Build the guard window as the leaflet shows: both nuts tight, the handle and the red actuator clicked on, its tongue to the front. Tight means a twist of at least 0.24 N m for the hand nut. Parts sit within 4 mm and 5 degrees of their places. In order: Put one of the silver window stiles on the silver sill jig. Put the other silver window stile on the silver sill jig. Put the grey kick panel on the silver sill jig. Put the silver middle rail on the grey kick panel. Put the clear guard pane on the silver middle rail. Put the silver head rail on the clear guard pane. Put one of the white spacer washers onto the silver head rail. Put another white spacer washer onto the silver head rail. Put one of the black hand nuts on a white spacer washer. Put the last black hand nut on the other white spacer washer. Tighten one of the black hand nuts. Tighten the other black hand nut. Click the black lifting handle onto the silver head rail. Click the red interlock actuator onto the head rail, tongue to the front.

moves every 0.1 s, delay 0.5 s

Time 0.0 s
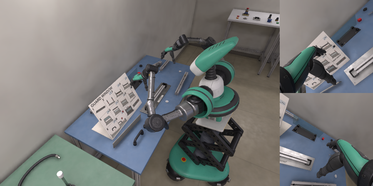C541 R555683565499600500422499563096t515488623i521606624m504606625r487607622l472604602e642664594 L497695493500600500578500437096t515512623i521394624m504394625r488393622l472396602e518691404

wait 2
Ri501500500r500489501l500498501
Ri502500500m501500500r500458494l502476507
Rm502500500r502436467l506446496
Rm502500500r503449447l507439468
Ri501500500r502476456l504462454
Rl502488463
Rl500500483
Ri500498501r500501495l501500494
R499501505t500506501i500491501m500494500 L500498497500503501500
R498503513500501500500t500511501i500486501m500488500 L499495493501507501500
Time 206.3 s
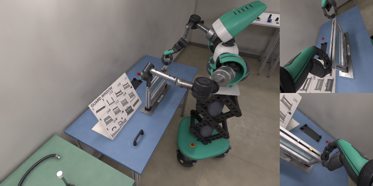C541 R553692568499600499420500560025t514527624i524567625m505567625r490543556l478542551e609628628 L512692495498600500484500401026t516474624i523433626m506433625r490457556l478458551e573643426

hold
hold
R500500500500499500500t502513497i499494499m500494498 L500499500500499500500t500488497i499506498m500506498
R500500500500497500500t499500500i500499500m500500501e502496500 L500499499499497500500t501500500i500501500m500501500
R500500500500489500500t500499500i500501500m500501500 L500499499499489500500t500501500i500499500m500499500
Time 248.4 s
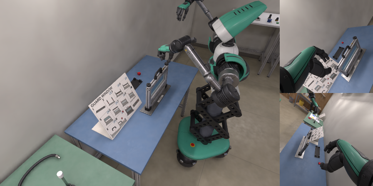C541 R585623629481596482431474433044t515517624i523576626m506576625r490540566l479539560e667641650 L537634478490598517546520414028t515474625i524431626m507432625r490459565l479461559e602641404

hold
hold
L500500500
hold
hold
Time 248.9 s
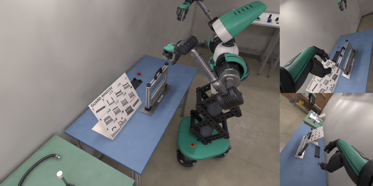C541 R585623629481597482431474433044t515517624i523576626m506576625r490540566l479539560e667641650 L542623460491596525529526408028t515474625i524431626m507432625r490459565l479461559e604642403

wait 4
R500501500 L499501499
R499505500e498506501 L499505499e499504500
R499511500e496513501 L499510500e497511501
R498517500499500499500e494520502 L499516501e495519501
R498520501e494525502 L498521501500500499500e494525501
R498525501e493529502 L498525500e493529501
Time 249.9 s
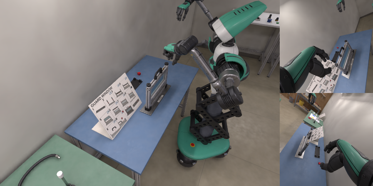C541 R585623629481596482431474433044t515517624i523576626m506576625r490540566l479539560e667641650 L542623459492597525528526408028t515474625i524431626m507432625r490459565l479461559e604642403

R499529500e496532502 L499529500e495532500
R500532500e498533502 L500532500e498532499
R500528500500500500500e497530502 L500528500e497530500
R500526500e496529502 L500526500e496529500
R500523500e495528502 L500524501499500499500e494528501
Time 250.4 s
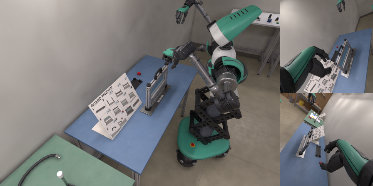C541 R584632629481596482431474433044t515517624i523576626m506576625r490540566l479539560e665652651 L541632459492597525529526408028t515474625i524431626m507432625r490459565l479461559e602652403

R500524500e495528502 L500524500e494528501
R500524500e495527502 L499523500e494527501
R500522500e494526502 L499522500e495527501
R500522500e494526502 L500522500e496526501
R500521500e493525502 L501521500e495526501
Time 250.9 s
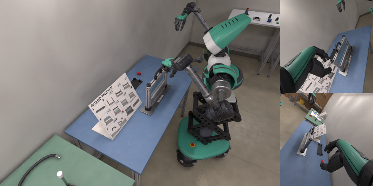C541 R584647629481597482431474433044t515517624i523576626m506576625r490540566l479539560e663667651 L541647459493597524529525408028t515474625i524431626m507432625r490459565l479461559e601667403

R500521500e494526502 L500522500e495526501
R500520500500500499500e493525502 L500520500e494525501
R500519500e493524502 L500519500e494524502
R500519500e494524502 L500519500e494524501
R500518500e494524502 L501518500e493524502
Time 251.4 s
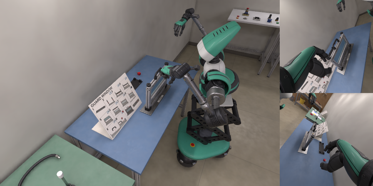C541 R584658629481597482431474433044t515517624i523576626m506576625r490540566l479539560e661681652 L540659459493597524529525408028t515474625i524431626m507432625r490459565l479461559e598681403

R500518500e494524502 L501518500e493524502
R500518500e495524501 L501518500e494524502
R501517500e495523501 L500518500e493523502
R501516500e494522501 L501516500e492523502
R502516500e495522501 L501515500500500500500e491523502
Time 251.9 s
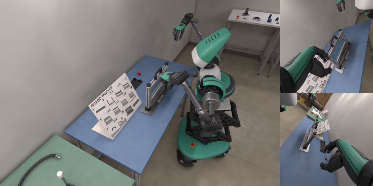C541 R584669630482597482430475433044t515517624i523576626m506576625r490540566l479539560e658693653 L540669459493597524529525408028t515474625i524431626m507432625r490459565l479461559e595693404

R502515499500500501500e495522501 L502514500e491523503
R502511499e490522502 L502511500500500501500e488522504
R503506499e487517503 L503506500e487517504
R502502500e492508502 L502501500e493508502
hold
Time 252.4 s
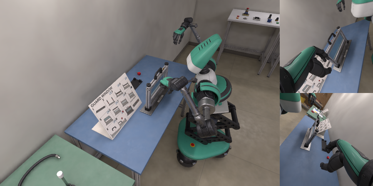C541 R584677629482597482430475433044t515517624i523576626m506576625r490540566l479539560e655705654 L541677459493597524529525408028t515474625i524431626m507432625r490459565l479461559e591705405

hold
R501501500 L501502499
R499501500500500500500
Rt500501500i500499499m500499500
R494502499t500504500i500497500
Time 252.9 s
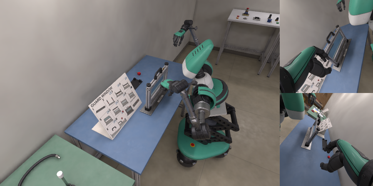C541 R585680629481597482431474433044t515517624i523576626m506576625r490540566l479539560e651711655 L542679459491597524529525408028t515474625i524431626m507432625r490459565l479461559e587711406

R487504499501499499500t500501500i500499500m500500501
R472508498502499498500m500500501
R456512496502499497500m500499500
R445516495503499497500
R442518495503499497500
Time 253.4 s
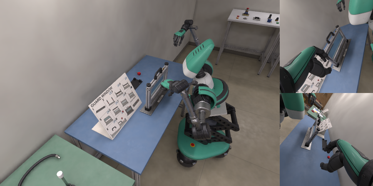C541 R585680629481596482431474433042t515518624i523575625m506575625r490540566l479539560e651711655 L542680459492597524529525408028t515474625i524431626m507432625r490459565l479461559e587711406

R442518495504499497500 L500500500
R442519495504499497500e454501494
R442520494504498498500e459498492
R442521495503499498500
R443523495504499498500
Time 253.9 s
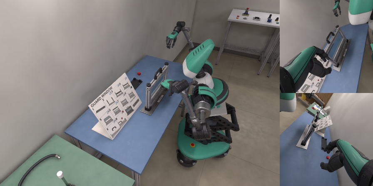C541 R563686628486598486431480431041t515518624i523574626m506575625r490540566l479539560e631712656 L542680459492597524529525408028t515474625i524431626m507432625r490459565l479461559e587711406

R444525495504499497500
R445528495504499497500
R446530496503499498500
R449534496503499499500
R452537496504499499500
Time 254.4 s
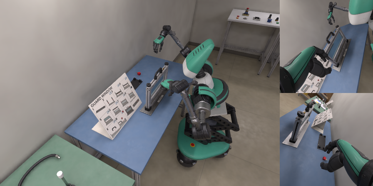C541 R534696625492599491432488428041t515518624i523574626m506575625r490540566l479539560e609712652 L542680459492597524529525408028t515474625i524431626m507432625r490459565l479461559e587711406

R457542497504499498500e477503482
R462546497
R470550498502500499500
R478552499
R486544500
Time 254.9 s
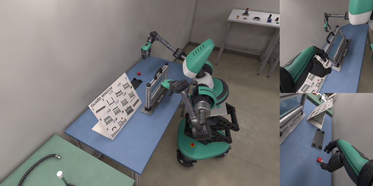C541 R508712623497600496433495426041t515518624i523574626m506575625r490540566l479539560e591713642 L542680459492597524529525408028t515474625i524431626m507432625r490459565l479461559e587711406

R493531501501500501500
R498516500
hold
hold
hold
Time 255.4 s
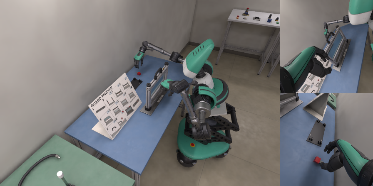C541 R494736622500600499434499425041t515518624i523574626m506575625r490540566l479539560e584719636 L542680459492597524529525408028t515474625i524431626m507432625r490459565l479461559e587711406

R500504500
R501509500
R501517500
R501522500
R501523500
R501519500
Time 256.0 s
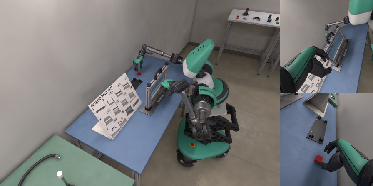C541 R493741622500600500434499425041t515518624i523574626m506575625r490540566l479539560e585722636 L542680459492597524529525408028t515474625i524431626m507432625r490459565l479461559e587711406

R501512500
R500508500
hold
hold
hold
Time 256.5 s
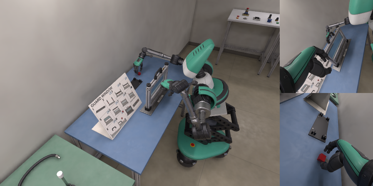C541 R493750622500600500434499425041t515518624i523574626m506575625r490540566l479539560e587727638 L542680459492597524529525408028t515474625i524431626m507432625r490459565l479461559e587711406

Rt500503500i500497500m500497500
Rt500505500i500494500m500495500
Rm500495500
Rt500504500i500494500m500495500
Rt500504500i500494500m500495500
Rt500504500i500494500m500495500
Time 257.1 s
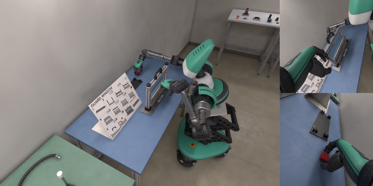C541 R493753622500600500434499425040t515519624i523574626m506574625r490540566l479539560e587728638 L542680459492597524529525408028t515474625i524431626m507432625r490459565l479461559e587711406

Rt500504500i500494500m500495500
Rt501500500i500499500m500495500
Rt500501500i500498500m500499500
Rt501510497i499494498m500497498r500500499l500500499
Rt501520495i499490497m500494497r500500497l501500497
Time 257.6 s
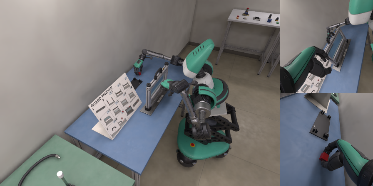C541 R493753622500600500434499425025t515525624i524565626m506566625r490540566l479539560e587728638 L542680459492597524529525408028t515474625i524431626m507432625r490459565l479461559e587711406

Rt502525492i498488496m499490496
Rr500500497
R501497500i498487496m499489496r500500497l501500497
R501492500
R502479500500501500500r500500497e499488501
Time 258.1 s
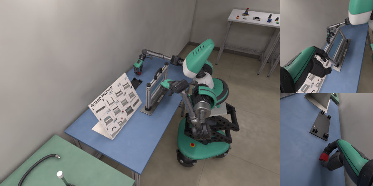C541 R493753622500600500434499425021t515526624i524562626m507563625r490540565l479539559e587728638 L542680459492597524529525408028t515474625i524431626m507432625r490459565l479461559e587711406

R503466500r500500497l500500498e497482500
R505452499500500500500e496477499
R508445497e495475497
R513440496r500501498l500501498e497474498
R518438495e501474500
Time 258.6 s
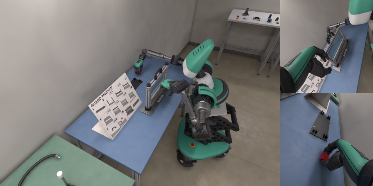C541 R494750622500600500433500425020t515527624i524562626m506563625r490540561l479539555e587726638 L542680459492597524529525408028t515474625i524431626m507432625r490459565l479461559e587711406

R526440493e505477503
R531443492r499501499l500501499e508479505
R537446491
R542452489
R546456488r500502499l500501500
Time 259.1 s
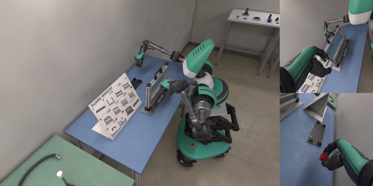C541 R499722620500600499433499425020t515527624i524562626m506563625r490541557l479540552e586714637 L542680459492597524529525408028t515474625i524431626m507432625r490459565l479461559e587711406

R550461487
R554466486e522492513
R556471485e526490514
R554476486e529489514
R549481487
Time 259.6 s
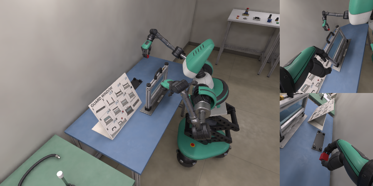C541 R518697615499600500433499425020t515527624i524562626m506563625r490542556l478541551e592706641 L542680459492597524529525408028t515474625i524431626m507432625r490459565l479461559e587711406

R536489490
R522493494
R510497497
hold
hold
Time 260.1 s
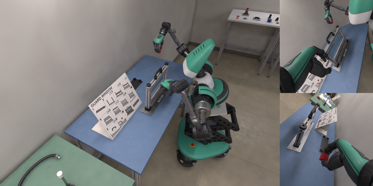C541 R545683609499600500433500426020t515527624i524562626m506563625r490543556l478542551e604701648 L542680459492597524529525408028t515474625i524431626m507432625r490459565l479461559e588711406

hold
R500498500 L501498500
R501493499e498496498 L502493500500500501500e502495500
R503487499e497492496 L503487499e505488499
R504480499500500501500e499486495 L503481499e509480498
R503477499e501481495 L503478499e511474497
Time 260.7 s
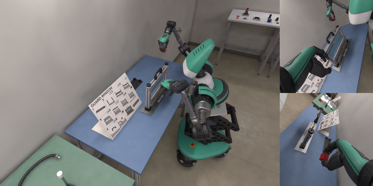C541 R551681607500600500433500425020t515527624i524562626m506563625r490543556l478542551e606701649 L542680459492597524529525408028t515474625i524431626m507432625r490459565l479461559e588711406

R502473500e502476493 L502474500500500501500e511470497
R501471500501500500500e500473492 L501471500e508468498
R500472500e501474493 L500472500e506470499
R500476499e502476494 L500476500e506473499
R500480500e504479496 L500480500e508476498
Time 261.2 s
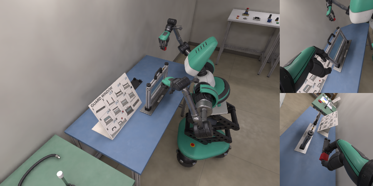C541 R552674607499600500433499425020t515527624i524562626m506563625r490543556l478542551e605696647 L543673459491597524528526408028t515474625i524431626m507432625r490459565l479461559e590704405

R500481500500500501500e505480496 L501480500e508476498
R500480500e505480496 L501480500e508476498
R501480500e504479496 L500481500e507476498
R500480500e504479495 L499481500e507476498
R500481500e504479495 L499480500e506476498
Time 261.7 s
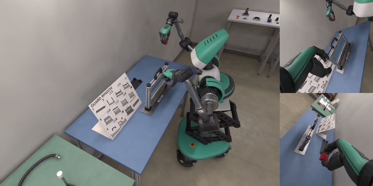C541 R552661607499600500433500425020t515527624i524562626m506563625r490543556l478542551e606683643 L543660459490597524528526408028t515474625i524431626m507432625r490459565l479461559e593689405

R499481500e504479495 L500480500e506477499
R500481500e503479495 L500481500e505478499
R500481500e503480495 L500481500e504479499
R500482500e503481496 L500482500e504480499
R499483500e502481495 L500482500e503481500
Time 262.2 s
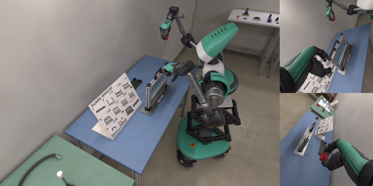C541 R552650607498600500433499425020t515527624i524562626m506563625r490543556l478542551e608672641 L543650459490597524528526408028t515474625i524431626m507432625r490459565l479461559e597676404

R500484500e502483495 L500483500e502482500
R500485500500500500500e502483496 L500485500e503483499
R500485501t504523493i498486495e503483496 L500485500e502483500
R499484500e502482495 L500484500e500483500
R500483500e501482495 L499483500e498484501
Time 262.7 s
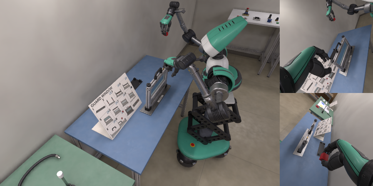C541 R552641607498600500433499425020t515527624i524562626m506563625r490543556l478542551e610663639 L543640459490597524528526408028t515474625i524431626m507432625r490459565l479461559e599666404

R499483500e501482495 L499483500e498484502
R500485500500500499500e502483495 L499485500e500484501
R499483500e501482494 L500482501500500499500e499482501
R499482500e501481494 L499481501e501479501
R499484500e502482496 L499483501e505478499
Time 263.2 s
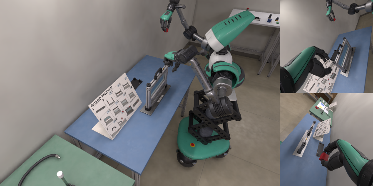C541 R551633607498600500434499425020t515527624i524562626m506563625r490543556l478542551e611654637 L543632459490597524528526408028t515474625i524431626m507432625r490459565l479461559e599657404

R499490501e501489497 L499489500e503485499
Re498496496 L499495500e499495501
hold
hold
hold
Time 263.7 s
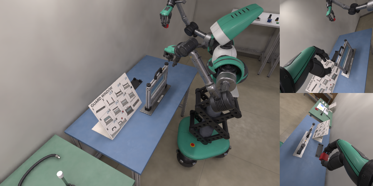C541 R551625607499600500434499425020t515527624i524562626m506563625r490543556l478542551e611645635 L542624459491597524529526408028t515474625i524431626m507432625r490459565l479461559e599647404

R501498500500500500500t502523493m500490496
hold
R500498498500501500500
R499497493500505500500e502495502
R497496484500510500500e506493504
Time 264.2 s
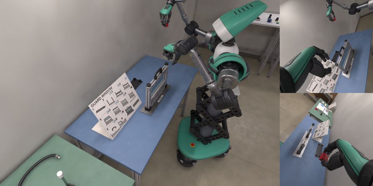C541 R550624607499600500433500425020t515527624i524562626m506563625r490543556l478542551e611644634 L542623459492597524529526408028t515474625i524431626m507432625r490459565l479461559e599646404

R496495472500519500500e511486507
R494494462500526500500e510481505 L501498500500500500500e500498499
R494496459500531500500e503482499
R493496459500532501500
R494498461500533501500
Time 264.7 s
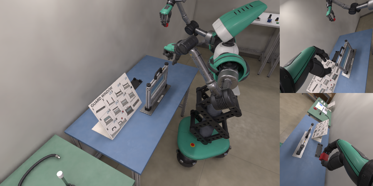C541 R550624604500600500429500430020t515527624i524562626m507563625r490543556l478542551e612643634 L542623459491597524529526408028t515474625i524431626m507432625r490459565l479461559e599647405

R494498463500533501500e492477486
R495499466499533500500e496469485
R496499468499533500500e499462482
R497501470500533500500e500460478
R497502472500533501500e502457474
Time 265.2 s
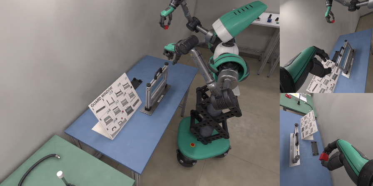C541 R547622585500600500403500474020t515527624i524562626m507563625r490543556l478542551e612634632 L542623459492597524529526408028t515474625i524431626m507432625r490459565l479461559e599646405

R497503475500533501500e503457469
R498504477500533500500e503460465
R498506479500533500500e502464460
R499507481500533500500e503467457
R499509483500533500500e504471455
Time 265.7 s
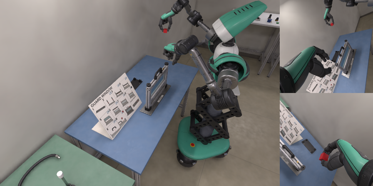C541 R544623569500600500405500531020t515527624i524562626m507563625r490543556l478542551e611616622 L542623459492597524529526408028t515474625i524431626m507432625r490459565l479461559e599646405

R500510485500533500500e501478456
R500513487500533500500e498486457
R501517489500533500500e494494461 L500500500
R501522492500532500500e493499465
R502526494501532500500e490505471
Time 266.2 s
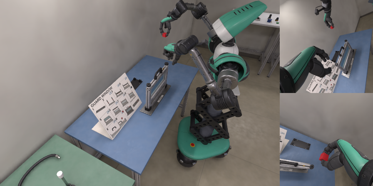C541 R543626558500600500437501578020t515527624i524562626m507563625r490543556l478542551e612598602 L542623459492597524529526408028t515474625i524431626m507432625r490459565l479461559e599646405

R502533497501532500500e487509477
R503541499500532500500e485512484
R504549501500530500500e483517495
R504556503500526500500e477526506
R503561504500520500500e475531514
